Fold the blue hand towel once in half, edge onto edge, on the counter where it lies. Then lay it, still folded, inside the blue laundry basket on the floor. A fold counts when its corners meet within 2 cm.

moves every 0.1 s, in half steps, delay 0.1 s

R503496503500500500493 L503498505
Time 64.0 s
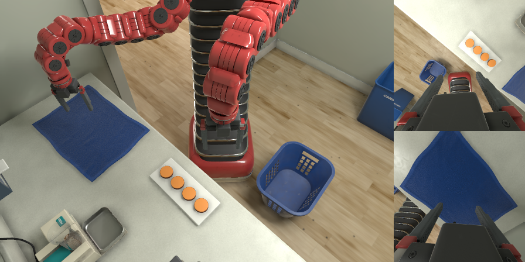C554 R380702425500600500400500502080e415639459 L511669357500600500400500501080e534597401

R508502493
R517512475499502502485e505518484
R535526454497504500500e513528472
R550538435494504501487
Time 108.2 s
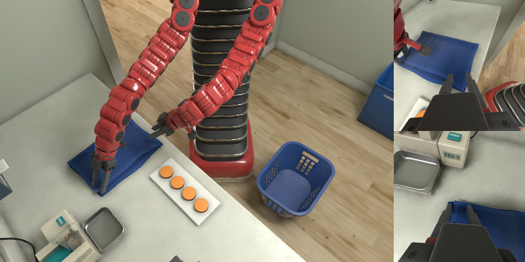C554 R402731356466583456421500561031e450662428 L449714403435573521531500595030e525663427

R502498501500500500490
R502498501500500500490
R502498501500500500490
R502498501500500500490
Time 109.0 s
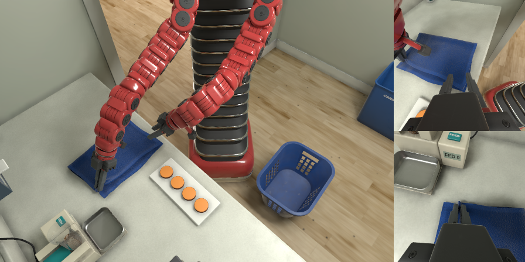C554 R402731356466583456421500561006e450662429 L449714403435573521531500595030e525663427

hold
hold
R502498501500500500490
hold
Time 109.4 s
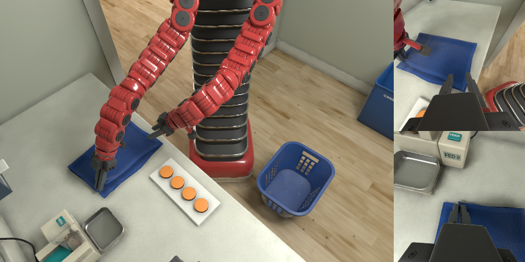C554 R402731356466583456421500561005e450662428 L449714403435573521531500595030e525663427

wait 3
R500476503
R502454501
R504432501
R504424501
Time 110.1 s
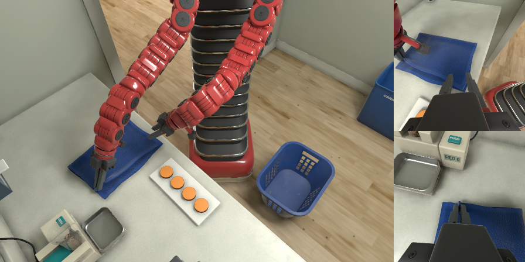C554 R402728355466583456421500561005e449661429 L449714403435573521531500595030e525663427

R506426499
R507434495
R505454497
hold
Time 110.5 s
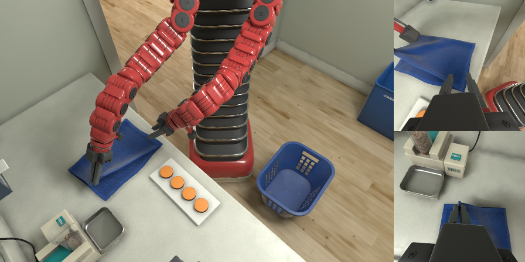C554 R402717355466583456421500561005e447658431 L449714403435573521531500595030e525663427

hold
hold
hold
L502498501500490500500
L501498498500478500500
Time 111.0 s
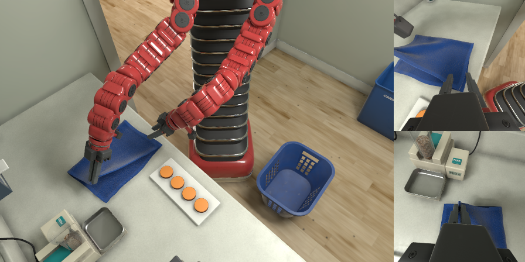C554 R403714355466583456421500561005e447656431 L449714403435573521531500595030e525663427

L500500497498468499500
L500504497498460499500
R502496504 L500508497498456499500
L501508493497454500500
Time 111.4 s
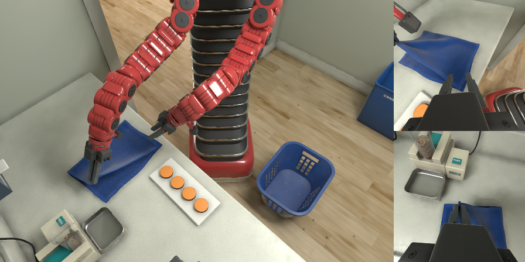C554 R403714355466583456421500561005e446656431 L449714402433574508512501599030e526669437

L499512494497454500500
L499508492497452500503
R502496504 L501514496498452499500
L502512494497452500500
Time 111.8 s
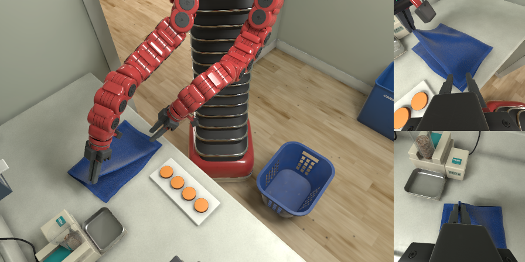C554 R403714355466583456421500561005e446656431 L448716401434574491488502599030e525674445

R503496505 L502514494497454500500
L504520495497454500500
R503498505 L502518494497454500500
L503518493496454499500
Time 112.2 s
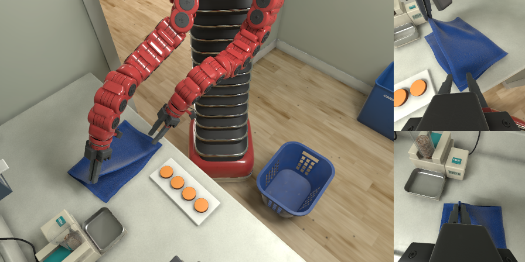C554 R403714355466583456421500561005e446657432 L448719399439575473461502592033e523677455

R501498506 L502522494497454497500
R502496507 L501526496496454499500
L500526497496460499500
L500526500497470500500
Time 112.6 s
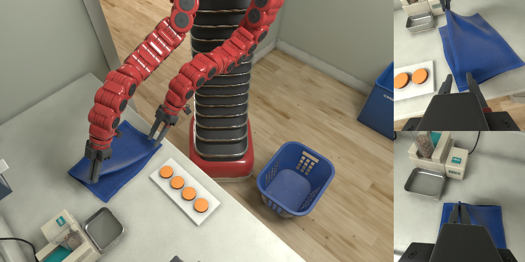C554 R403714356466583456421500561005e446657432 L448723398450574456438504578033e518679463

L500514500498482499500
hold
hold
hold
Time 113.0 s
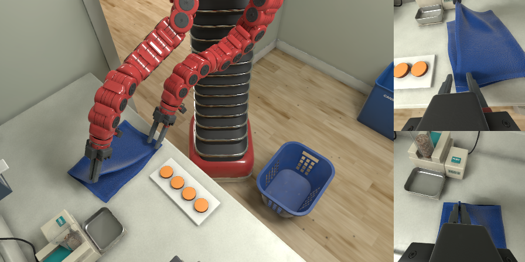C554 R403714356466583456421500561005e446657433 L448727397457574449428505569033e515680466

L502498501
hold
hold
L503500500
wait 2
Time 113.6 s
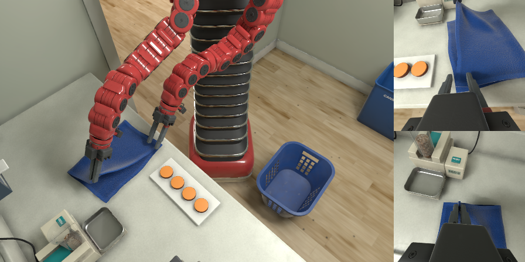C554 R403714356466583456421500561005e446657433 L448727397457574449428505569033e515680466

hold
L502508504
L503516505
L503516505
hold
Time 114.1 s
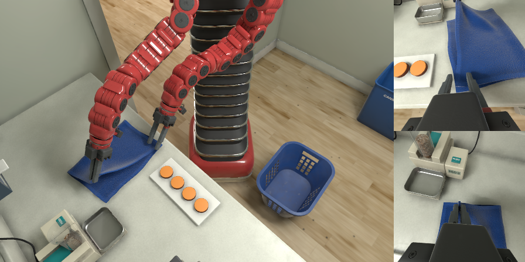C554 R403714356466583456421500561005e446657433 L448728397457574449428505569033e515680466

L503500503
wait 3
L502498501
L502500501
L502502501
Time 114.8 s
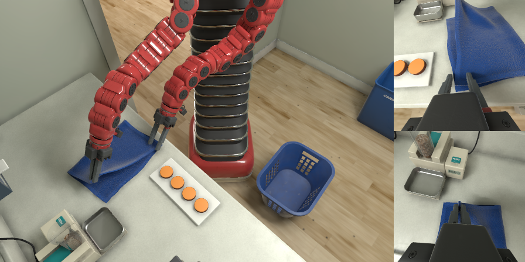C554 R403714356466583456421500561005e446657433 L448730398457574449428505569033e515681466

L502502501
L502502501
L502504501
L502504501
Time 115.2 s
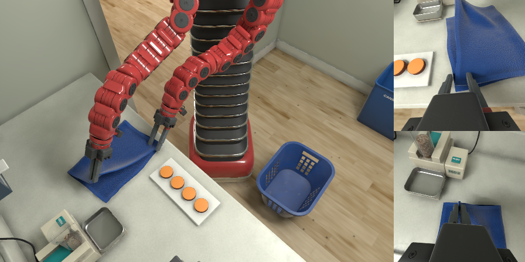C554 R403714356466583456421500561005e446657433 L448731398457574449428505569033e515681466

L502504501
L502498501
hold
hold
hold
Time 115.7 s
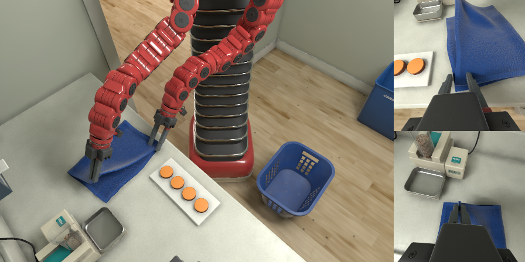C554 R403714356466583456421500561005e446657433 L448731398457574449428505569033e515681466

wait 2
L499498504500500500491
L495498509500500500481
L493498512
L491498511500498500490
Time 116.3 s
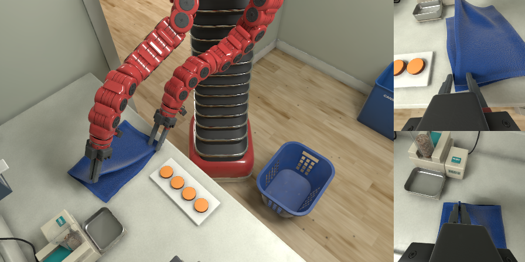C554 R403714356466583456421500561005e446657433 L448731398457574449428505569026e515681467

L491498511500498500493
L491498511500500500493
L495498509500500500493
hold
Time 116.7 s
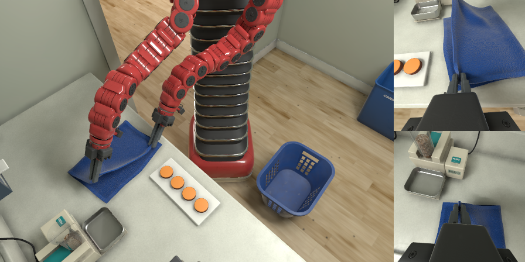C554 R403714356466583456421500561005e446657433 L446731400457574449427505568006e514681468

hold
hold
hold
R499490502500498500500 L502484504497512503500
R497484500500496500500 L501470508497522507500
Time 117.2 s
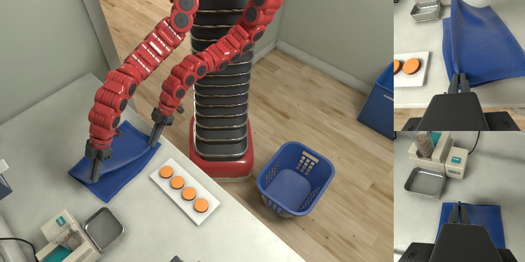C554 R403714356466583456421500561005e446657433 L446730400456574449428505569005e514681468

R494478501501494498500 L500454510494532511500
R496474502501494498500 L498444512494538513500
R494470501501492498500 L496434512493542515500
R494468501501490498500 L490430515493542515500
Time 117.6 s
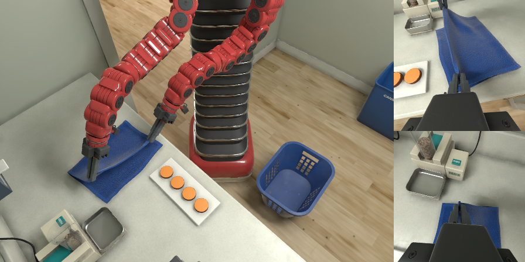C554 R402711356468584456419500559005e444655433 L445723402444570456441503581005e519682467

R493466499501490498500 L484420520493542518500
R493468502501490498500 L477416525493540518500
R495472503501492498500 L474424525495536516500
R496478505503494500500 L475436524497528513500
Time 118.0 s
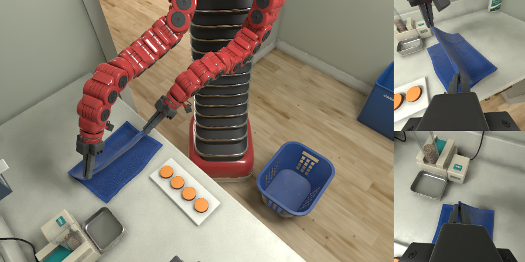C554 R400706356471584454416500554005e442652432 L442710405428562469461502592005e524681463

R499486504 L485458516498518509500
hold
R502494501500498500500
L502496504
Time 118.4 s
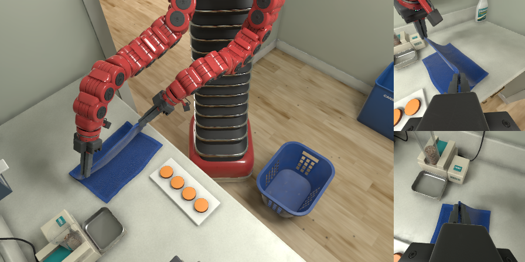C554 R400704356472585455415500552005e440651432 L440704407423559475470501596005e525679460

hold
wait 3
R504496501
hold
hold
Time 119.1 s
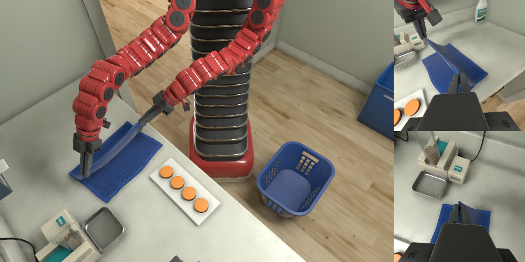C554 R400704356472585455415500552005e440650432 L440704407423559476471501596005e525679460

hold
R494482508500498500500 L492480509499510502500
R483464517501496498500 L481462518500518503500
R469446529504492498500 L466444526502530504500
R459438538507490495500 L455436536502538504500
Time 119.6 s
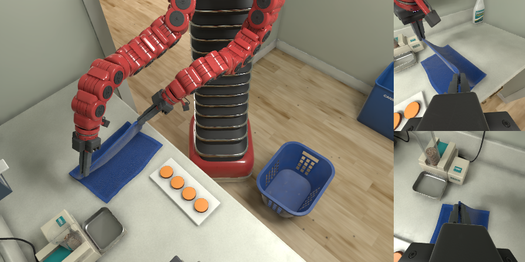C554 R399702356473585455414500551005e439649432 L438701408421558479475501597005e524677458

R453440542508488493500 L449436541501544506500
R446444544507488495500 L444440547499544507500
R440458552508492496500 L436456554501540506500
R431466557507494498500 L427464559500536503500
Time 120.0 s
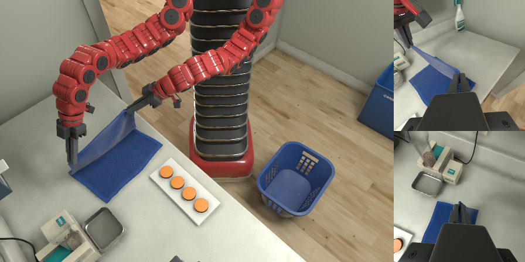C554 R390691364478587457411500545005e430641435 L428691416417555501501500600005e517668448

R425472560505498497500 L420472564502534501500
R427480559505498497500 L423480564500530500500
R454492540 L448494545
R490504512 L482506519
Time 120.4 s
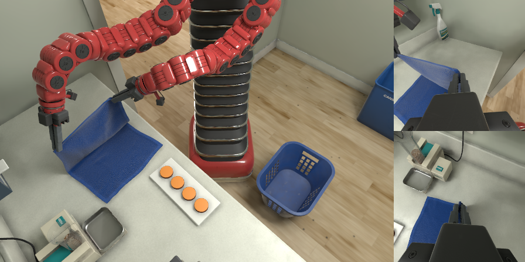C554 R377687373481589459410501544005e423635438 L414687426418554517520500598005e507661445

R531522484499500502500 L523526490500494500500
R560534461497500503500 L551538469500486500500
R576542448495502503500 L565548458500478500500
R580546446493504505500 L568550454500474497500
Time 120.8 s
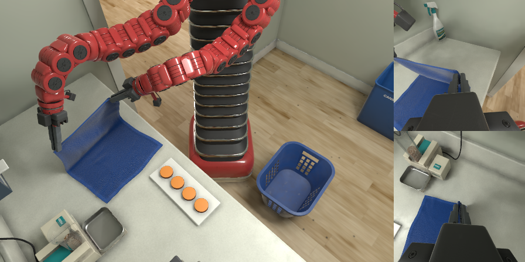C554 R381692370480589459410500544005e427640436 L417691424417555514517500599005e512666446

R576548448492508504500 L568552454499470494500
R572544450492510504500 L564548456499466494500
R561540459495510503500 L553542466499468494500
R548532469495508503500 L541532472499474494500
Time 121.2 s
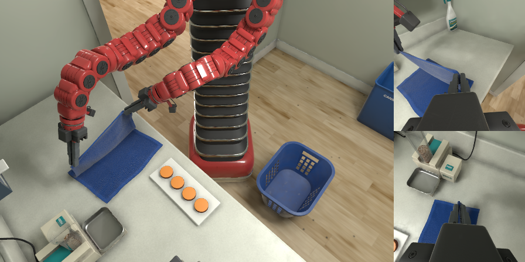C554 R393699362477587457412500548005e434646434 L428699416418557501502500600005e518672450

R529516483 L524518483
R515506494
hold
L502498501500498500500
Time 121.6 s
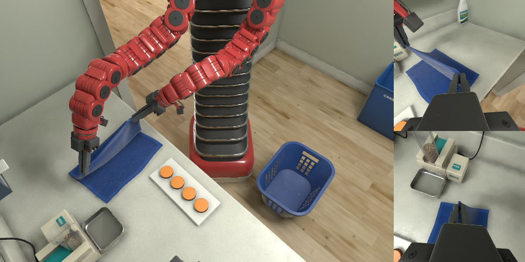C554 R399704357474586456414500551005e439650432 L433704412419559492491500600005e521675453

R503496503
hold
hold
R509512495500502500500 L513512497500494497500
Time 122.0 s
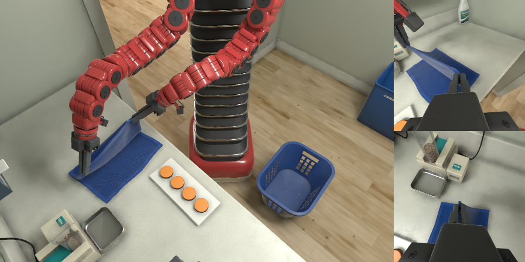C554 R399704357474586456414500551005e439650432 L433704412420559492490500599005e521675454

R517528488500504500500 L522528489501490493500
R526546480499506502500 L532548482502482488500
R532554477496506505500 L540558476503478487500
R530564478495508503500 L544566474504474485500
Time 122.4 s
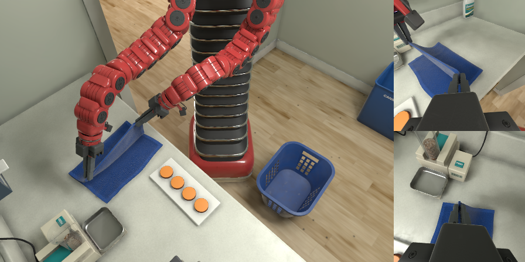C554 R402711354473586457415500553005e443653429 L437711409424563485481500598005e523678455

R529566483495508503500 L545568472504470485500
R525562485493508505500 L541564474504468485500
R519558489493508505500 L540558476503468487500
R516548493495508503500e535512476 L535550479502472488500
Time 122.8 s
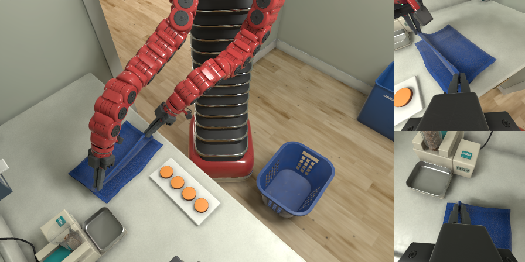C554 R406723351470584455418500557005e450658426 L444723404433570475464499593005e524681458

R512540494497508503500 L530542485502478491500
R508524499 L519524489502486494500
L511510496
hold
